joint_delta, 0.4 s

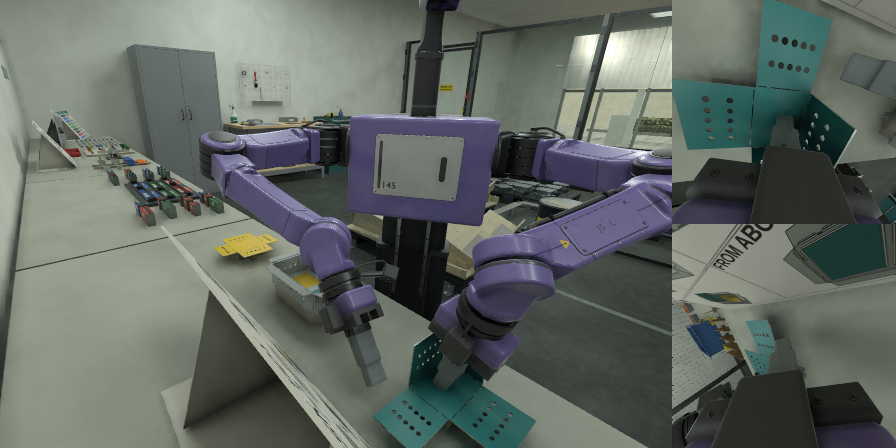R joints 91 36 71 104 -107 -40 135, 553 -5 48, 44 51 -74, -49 -56 -67, 0. L joints 93 34 75 87 -47 -85 40, 520 96 42, -13 -22 -97, -52 -81 26, 0. Torso joints 744. Base. Camera 932 48 426, -90 -27 -35, -29 96 2

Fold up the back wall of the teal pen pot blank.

R470433491389518546445501 L487496496494492509492501 T499 B500500500
